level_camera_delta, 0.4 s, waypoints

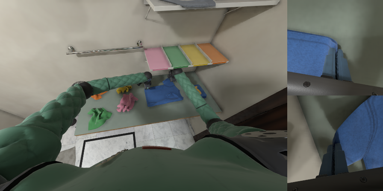R 278 749 754, -8 86 51, 14 51 -85, 2. L 26 799 654, -2 99 16, -17 -17 97, 2. Base. Head -9 54. Camera 1603, 0 82 57, 100 0 0

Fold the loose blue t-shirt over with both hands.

R506477459517500503498 L503493486514500502498 B500500500 E500499
